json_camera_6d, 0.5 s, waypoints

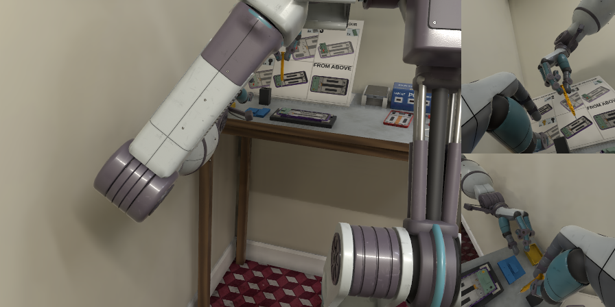R 161 -304 1498, -2 93 36, -98 4 -17, 0, tips 21 46 153, 24 71 155, 9 55 81. L 56 -200 1460, 43 5 90, 1 100 -6, 12, tips 22 -35 154, 23 -82 155, 9 -54 92. Base. Camera 1254, 3 -93 -37
{"right": {"position": [0.161, -0.304, 1.498], "rotation": [0.172, 0.357, -0.918, -0.985, 0.039, -0.169], "gripper": 0.000, "thumb": [0.021, 0.046, 0.153], "index": [0.024, 0.071, 0.155], "middle": [0.009, 0.055, 0.081]}, "left": {"position": [0.056, -0.200, 1.460], "rotation": [0.905, -0.032, -0.425, 0.007, 0.998, -0.059], "gripper": 0.012, "thumb": [0.022, -0.035, 0.154], "index": [0.023, -0.082, 0.155], "middle": [0.009, -0.054, 0.092]}, "base": [0.000, 0.000, 0.000]}

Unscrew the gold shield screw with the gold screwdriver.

{"right": {"position": [0.167, -0.282, 1.464], "rotation": [0.177, 0.352, -0.919, -0.984, 0.039, -0.174], "gripper": 0.000, "thumb": [0.022, 0.052, 0.151], "index": [0.025, 0.066, 0.153], "middle": [0.009, 0.055, 0.081]}, "left": {"position": [0.059, -0.203, 1.471], "rotation": [0.906, -0.031, -0.423, 0.005, 0.998, -0.062], "gripper": 0.013, "thumb": [0.022, -0.035, 0.154], "index": [0.023, -0.082, 0.155], "middle": [0.009, -0.054, 0.092]}, "base": [0.000, 0.000, 0.000]}
